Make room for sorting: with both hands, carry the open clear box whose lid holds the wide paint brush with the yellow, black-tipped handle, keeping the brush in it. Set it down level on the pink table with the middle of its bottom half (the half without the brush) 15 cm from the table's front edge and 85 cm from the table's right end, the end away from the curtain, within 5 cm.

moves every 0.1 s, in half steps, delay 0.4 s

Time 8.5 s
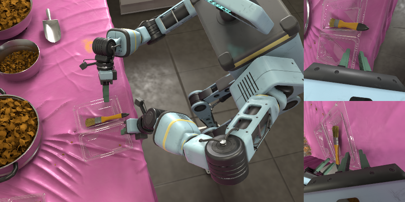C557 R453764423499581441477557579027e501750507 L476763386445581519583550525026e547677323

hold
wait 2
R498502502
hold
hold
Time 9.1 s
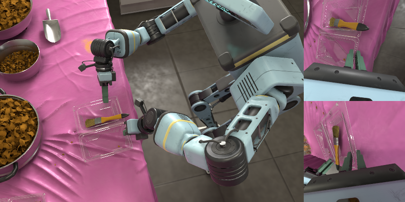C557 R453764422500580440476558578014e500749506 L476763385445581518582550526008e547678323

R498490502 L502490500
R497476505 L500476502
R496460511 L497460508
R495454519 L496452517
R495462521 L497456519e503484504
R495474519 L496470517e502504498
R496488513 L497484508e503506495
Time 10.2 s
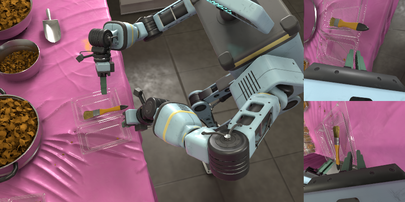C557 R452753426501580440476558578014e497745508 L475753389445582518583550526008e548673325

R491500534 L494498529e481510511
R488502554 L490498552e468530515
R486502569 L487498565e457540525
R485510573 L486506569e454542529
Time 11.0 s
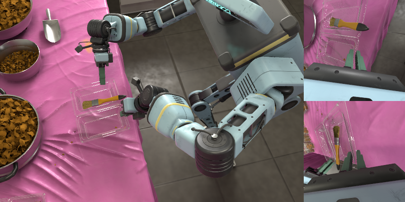C557 R450753438501580440476558578014e498746516 L473752402445582518583550526008e541678329

R496536513 L499532504e512586498
R497526507 L500520500e510548499
L500506498
hold
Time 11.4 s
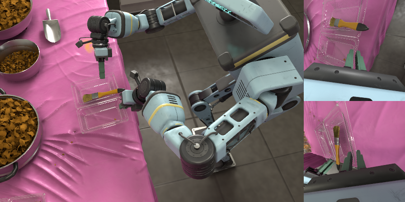C557 R448760449501580440477558578014e501749524 L471759413445582518583550526008e533697333

L501502496500500498500
hold
hold
R499504504506500499514 L501502496500500498514
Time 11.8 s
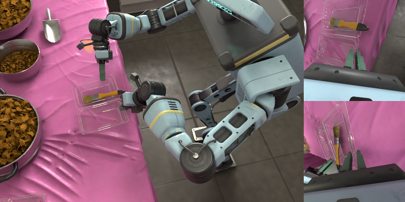C557 R448763450500579439476559577014e503751525 L471763414444581519582551526008e534710333

R499504504506500499512 L501502496500500498512
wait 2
R501494504500500500505 L502494500500500500505
R500482512 L510482499e501472492
R499468522500500500518 L521466495500500500519e502446488
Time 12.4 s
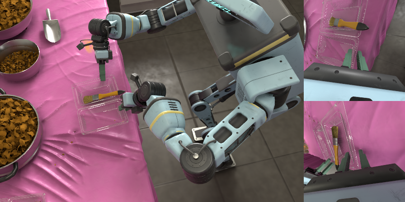C557 R447764451500580441476558578026e503751525 L471763413445581518582550526020e535710333

R501454532 L531452491e508428483
R501440534500500500525 L531440491500500500530e510426486
R500426528 L525426490e514436488
R499426518500500500518e476460514 L517428493500500498522e515452490
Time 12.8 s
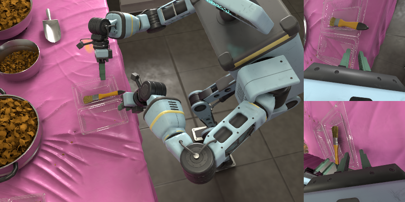C557 R447762452500581441476557578031e503750526 L472761413445581518583550526025e535707333

R499442508e478462513 L508442497e509466495
R500466502e483472511 L500464500
R500486500
L500496500
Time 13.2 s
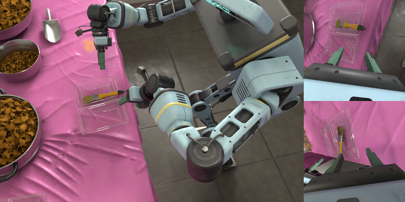C557 R447749458500581441476557578070e500745529 L478748411444581518582551526069e537692329

hold
hold
hold
hold
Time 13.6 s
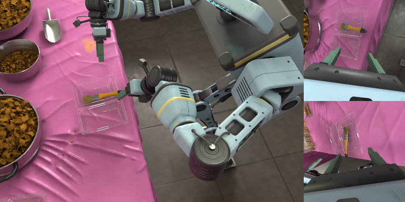C557 R447741459500581441476557578080e496739532 L479740411445582518583550526080e538687329

hold
hold
hold
hold
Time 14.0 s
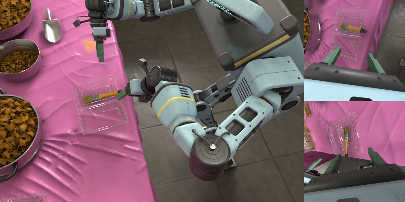C557 R447741459500581441476557578080e496739532 L479739411445582518583550526080e538687329

hold
hold
hold
hold
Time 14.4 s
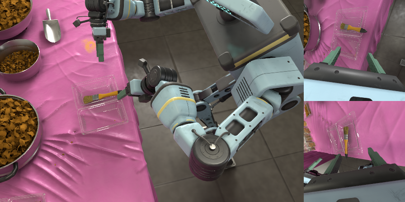C557 R447741459500581441476557578080e496739532 L479739411445582518583550526080e538687329

done
